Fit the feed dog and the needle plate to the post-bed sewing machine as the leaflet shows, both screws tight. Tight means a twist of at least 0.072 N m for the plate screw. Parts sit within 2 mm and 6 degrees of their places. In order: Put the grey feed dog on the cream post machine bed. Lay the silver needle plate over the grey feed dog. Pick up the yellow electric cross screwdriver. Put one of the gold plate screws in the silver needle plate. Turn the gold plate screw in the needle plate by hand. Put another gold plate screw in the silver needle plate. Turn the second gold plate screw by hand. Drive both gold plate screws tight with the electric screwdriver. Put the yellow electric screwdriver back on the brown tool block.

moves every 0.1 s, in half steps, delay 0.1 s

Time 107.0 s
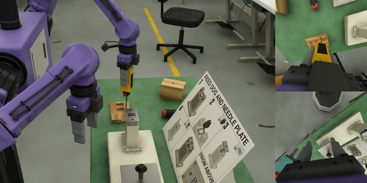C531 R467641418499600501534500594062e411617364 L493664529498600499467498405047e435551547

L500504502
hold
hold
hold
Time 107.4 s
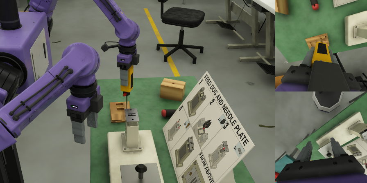C531 R467641418499600501534500594062e411617364 L493664529499600499467499405047e435551547

hold
hold
hold
hold
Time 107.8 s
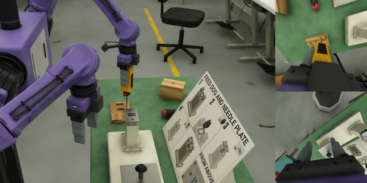C531 R467641418499600501534500594062e411617364 L493664529499600499467499405047e435551547

hold
L500504500
L500502500
L500500500
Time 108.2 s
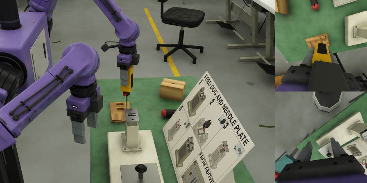C531 R467641418499600501534500594062e411617364 L493664529499600499467499405047e435551547

hold
L500498500
hold
hold
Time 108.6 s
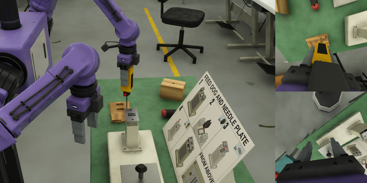C531 R467641418499600501534500594062e411617364 L493664529499600499467499405047e435551547

hold
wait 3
L500500500
hold
hold
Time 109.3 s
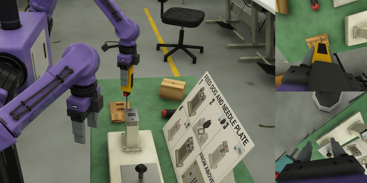C531 R467641418499600501534500594062e411617364 L494664529498600499467499405047e435551547

L500498500
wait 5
L500500500
hold
hold
L500498500
